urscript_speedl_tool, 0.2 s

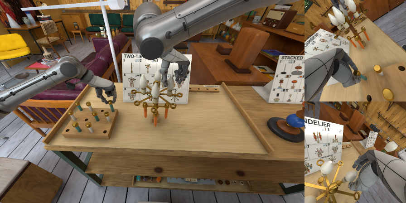R 82 259 406, 0 100 0, 90 0 43, 46, tips 13 19 134, 25 82 135, 7 82 135, -11 44 71. L -223 414 452, 0 100 0, -98 0 -22, 8, tips 16 -33 134, 18 -66 136, 7 -47 75, -11 -44 66. Base. Camera 1332, 0 68 74, 100 0 0

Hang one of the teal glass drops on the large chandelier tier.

speedl(in_tool([-0.003, 0.001, -0.201, 0.00, -0.02, -0.17]), a=5) # right
rq_move(141) # right
set_thumb([0.000, 0.000, 0.000]) # right
set_index([0.000, 0.000, 0.000]) # right
set_middle([0.000, 0.000, 0.000]) # right
set_ring([0.000, 0.000, 0.000]) # right
speedl(in_tool([-0.006, -0.021, -0.214, 0.00, 0.00, 0.00]), a=5) # left
rq_move(255) # left
set_thumb([0.000, 0.000, 0.000]) # left
set_index([0.000, 0.006, -0.001]) # left
set_middle([0.000, -0.001, -0.008]) # left
set_ring([0.000, -0.005, -0.009]) # left
set_base([0.000, 0.000, 0.00])
